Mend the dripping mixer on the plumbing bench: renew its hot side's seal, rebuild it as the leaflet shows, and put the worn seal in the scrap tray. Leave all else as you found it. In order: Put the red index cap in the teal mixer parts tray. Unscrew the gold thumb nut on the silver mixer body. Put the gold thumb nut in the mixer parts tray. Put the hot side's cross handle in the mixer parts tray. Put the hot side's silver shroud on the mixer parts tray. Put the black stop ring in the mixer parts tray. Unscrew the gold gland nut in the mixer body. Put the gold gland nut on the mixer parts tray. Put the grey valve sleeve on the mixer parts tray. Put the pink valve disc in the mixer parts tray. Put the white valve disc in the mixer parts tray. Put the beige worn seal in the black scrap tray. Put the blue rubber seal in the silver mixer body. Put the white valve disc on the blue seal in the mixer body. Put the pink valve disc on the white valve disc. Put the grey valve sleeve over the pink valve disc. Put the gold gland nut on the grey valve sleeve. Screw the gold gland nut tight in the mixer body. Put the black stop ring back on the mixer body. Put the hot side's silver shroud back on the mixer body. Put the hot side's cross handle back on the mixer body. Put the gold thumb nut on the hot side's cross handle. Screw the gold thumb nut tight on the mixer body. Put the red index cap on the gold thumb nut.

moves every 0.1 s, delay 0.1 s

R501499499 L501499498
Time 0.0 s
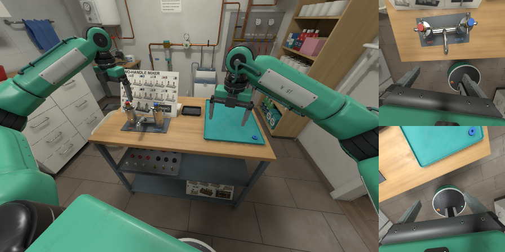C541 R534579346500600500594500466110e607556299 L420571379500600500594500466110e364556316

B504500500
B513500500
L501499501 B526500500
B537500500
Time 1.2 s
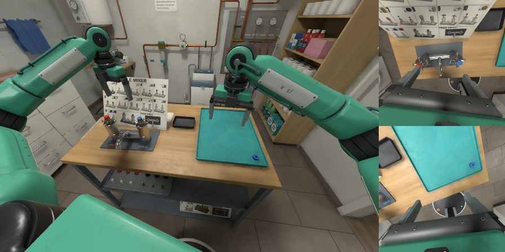C541 R534579346500600499594500466110e607556297 L420571378500600500594500466110e363555314

hold
R500499498
hold
hold
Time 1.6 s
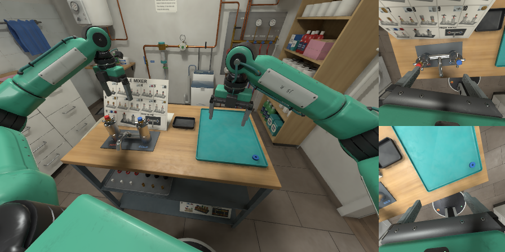C541 R534579346500600500594500466110e607556299 L420571379500600500594500466110e364556316

hold
hold
R504499496e503497498 L497500498
R508500494e509494495 L492502498500499500500
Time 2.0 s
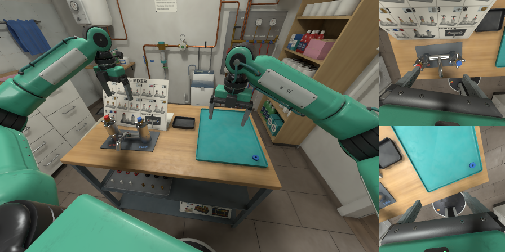C541 R534579346500600500594500466110e607556299 L420571379500600500594500466110e364556316

R514500489e516490489 L485504498500497500500e493502492
R520501483500501500500e523485483 L479506497500495500460
R529501479500503500500e531479475 L472510496500492500460
R534499476500504500500e536469468 L470508497501489500460
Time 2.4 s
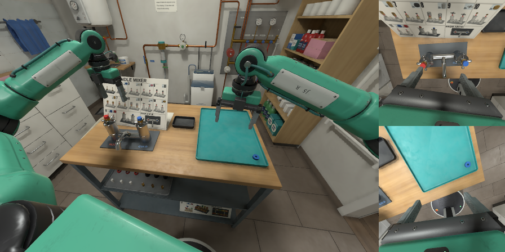C541 R541579341500600500594500465110e614551294 L413573378500600500596500471084e361556312

R538501472500505500500e537468462 L470510496500488501466
R539501470500506500500 L472513496500488501500
R540501471499507501500e532498464 L475519497500490500500
R539501471499508501500 L480522498500493500500
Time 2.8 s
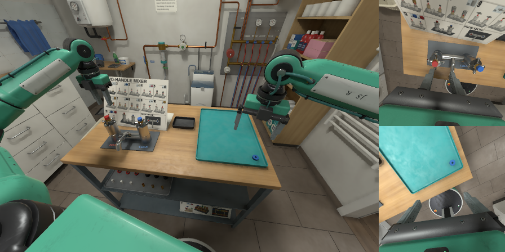C541 R557580330500600500590500457110e630541279 L400580378500600500599500488040e356559305

R539501471500509500500 L488524498
R539501471500510500500 L494523498
R540501471499510500500 L498518498
R540501472499510500500e523505459 L500511499
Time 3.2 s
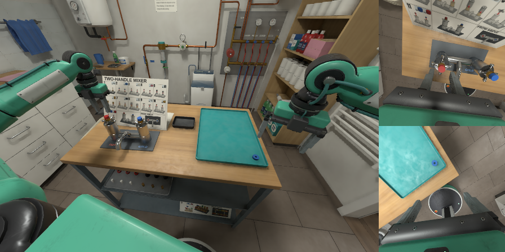C541 R574580318500600500584501445110e643543262 L395590377500600500600500492040e353561299

R540502472500511499500 L501504499501500500500
R540502471500511499500
R540502471500510500500
R539502471500510500500
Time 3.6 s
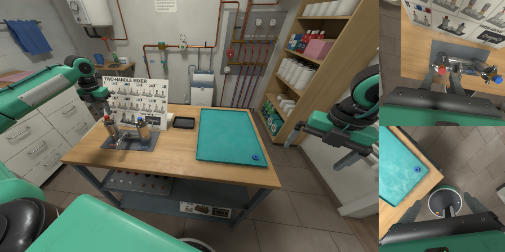C541 R591582307500600500574500433110e653546243 L395592377500600500600500493040e352561298

R539502471500510500500e511508454 L501499499
R539501471499509500500
R539501471499508500500
R538502471500507500500
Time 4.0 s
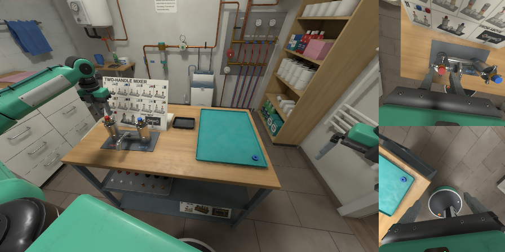C541 R607583295500600500564500423110e658551223 L395593377500600500600500492040e352561298

R538502473500505499500
R536501474500504499500
R530501478
R523501482500501500500
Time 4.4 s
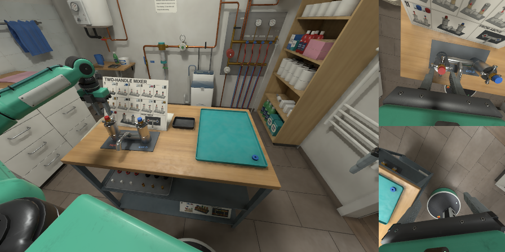C541 R623584284500600500558500418110e659556204 L395593377500600500600500492040e352561298

R516500487
R510499492
R505499496
hold
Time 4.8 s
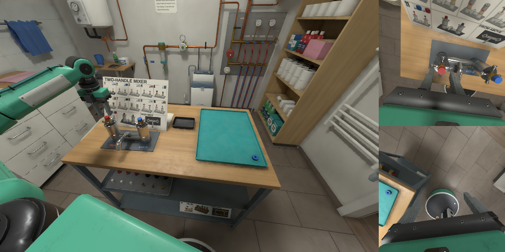C541 R629585280500600500558500418110e658558196 L395593378500600500600500492040e352561298

hold
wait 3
R500499498 L500498498
hold
hold
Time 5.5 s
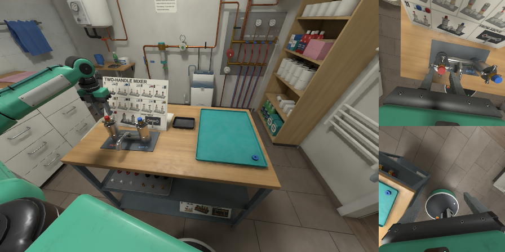C541 R629584279500600500558500418110e658558195 L395593377500600500600500492040e352561298

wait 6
L500501499
L500504499
L499506499
L499507499
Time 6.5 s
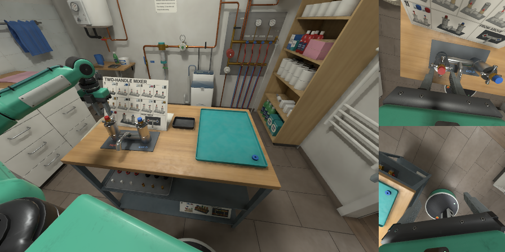C541 R629584279500600500558500418110e658558195 L395594377500600500600500492040e352561298

L500507499
L500507499
L500507499
L499505499
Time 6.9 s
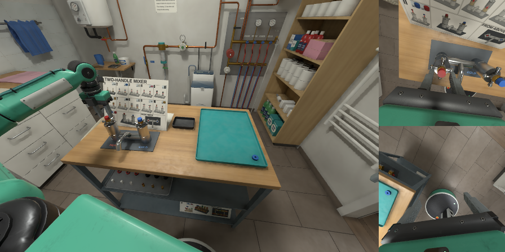C541 R629584279500600500558500418110e658558195 L395597377500600500600500492040e351561297

L499502499
L500500499
hold
L500499499500500500494
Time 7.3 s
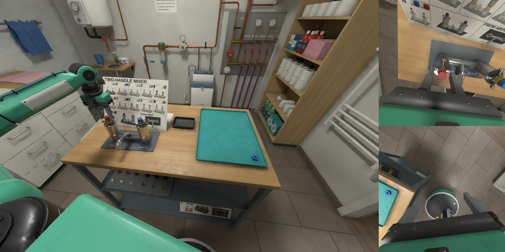C541 R629584279500600500558500418110e658558195 L394599377500600500600500493040e351562297

hold
L500499499500500500494
hold
L500499499500500500494
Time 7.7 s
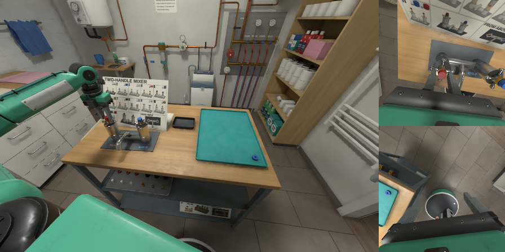C541 R629584279500600500558500418110e658558195 L394599377500600500600500492028e351562297

hold
L500499499500500500494
hold
L500499499500500500494
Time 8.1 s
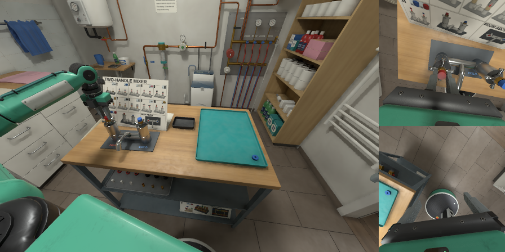C541 R629584279500600500558500418110e658558195 L395599377500600500600500492021e351562297

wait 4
L500498499
L500497499
hold
L500496499
hold
hold
hold
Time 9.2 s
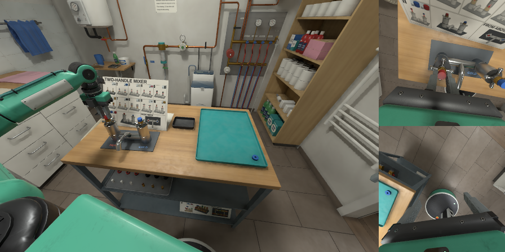C541 R629584279500600500558500418110e658558195 L395598378500600500600500492021e351562297

hold
L500495499
L500491499
L500486499
L501484499
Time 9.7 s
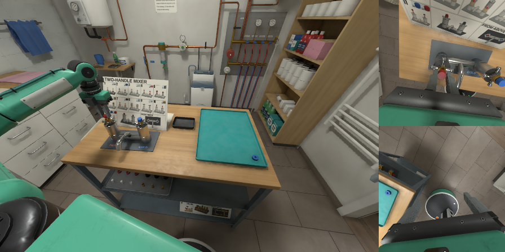C541 R629584279500600500558500418110e658558195 L395596378500600500600500492021e351561298

L504482498
L509482497
L518486496
L527492494
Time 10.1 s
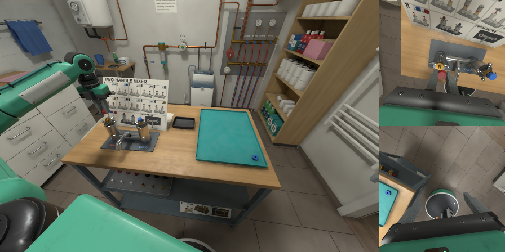C541 R629584279500600500558500418110e658558195 L397589377500600500600500492021e352561300

L537497491
L545499490
L550499489
L552499488
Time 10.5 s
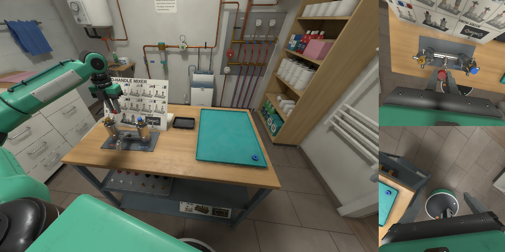C541 R629584279500600500558500418110e658558195 L414588374499600500600501492021e356560305

L553499488
L552499488e521495527
L553499489
L553500489
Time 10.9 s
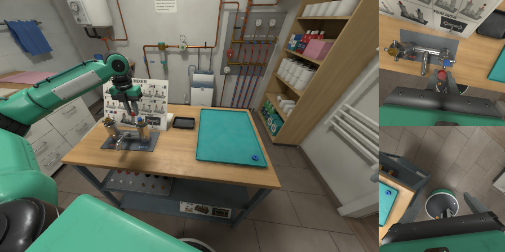C541 R629584279500600500558500418110e658558195 L437587369499600500600501493021e363559316

L553505488
L551508489
R499499499 L551510489e532498528
L551510490
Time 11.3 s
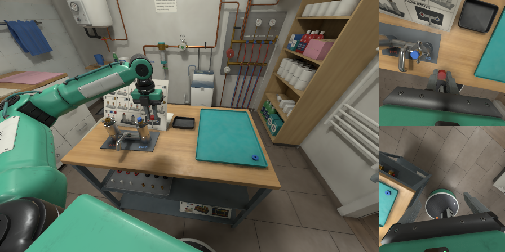C541 R629584279500600500558500418110e658558195 L459590365499600500600501493021e375559329

L551512490
L550515489
L550516490e540502523
L550516490
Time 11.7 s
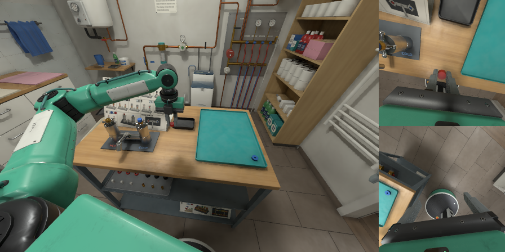C541 R629585279500600500558500418110e657558195 L481597361499600500600501493021e390560340

L549514490
L549514490
L549515490
L549516489e547505513
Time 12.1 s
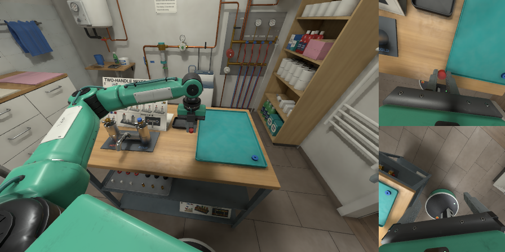C541 R629585279500600500558500418110e657558195 L503603357499600500600501492021e409561349

L549516490
L550514491
L550515491
L549516491e549506502
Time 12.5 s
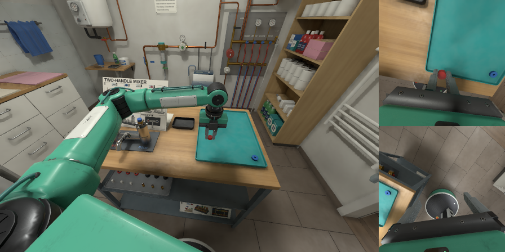C541 R629585279500600500558500418110e657558195 L525610353499600500600501492021e430564354

Re500500503 L546517491
L541520492
L530527494e531514497
L520530496
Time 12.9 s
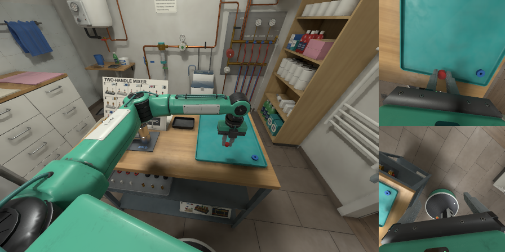C541 R629585279500600500558500418110e657558195 L544619350499600500600501492021e450568354

L509530497
L503525499
L499518499
L499512499
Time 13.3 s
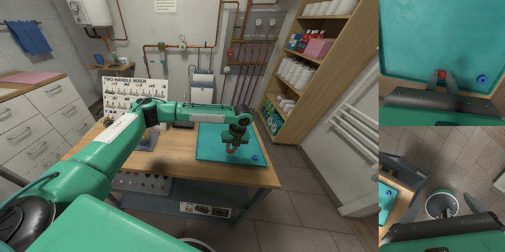C541 R629584279500600500558500418110e657557195 L548630349500600500600500493021e455573353

hold
hold
hold
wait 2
L498499500
